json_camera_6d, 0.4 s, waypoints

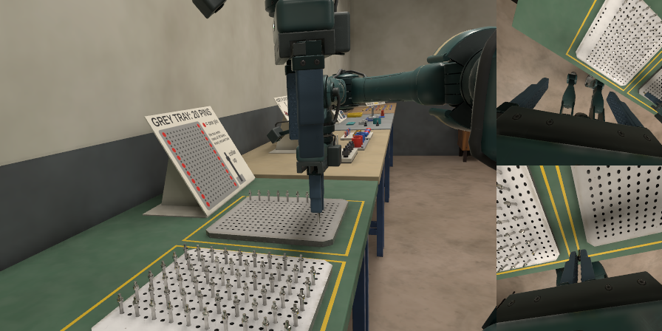R 131 75 741, 6 98 19, 36 -20 91, 7. L 56 -31 395, 7 98 20, 3 -20 98, 110. Base. Camera 319, -7 -98 -19
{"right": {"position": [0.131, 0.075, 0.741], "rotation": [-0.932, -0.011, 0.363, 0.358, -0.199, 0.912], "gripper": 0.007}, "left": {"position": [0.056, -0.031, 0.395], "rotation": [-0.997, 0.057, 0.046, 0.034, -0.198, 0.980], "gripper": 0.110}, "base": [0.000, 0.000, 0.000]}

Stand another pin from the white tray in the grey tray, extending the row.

{"right": {"position": [0.157, 0.041, 0.899], "rotation": [-0.931, -0.010, 0.364, 0.358, -0.204, 0.911], "gripper": 0.000}, "left": {"position": [0.056, -0.031, 0.395], "rotation": [-0.997, 0.057, 0.046, 0.034, -0.197, 0.980], "gripper": 0.110}, "base": [0.000, 0.000, 0.000]}
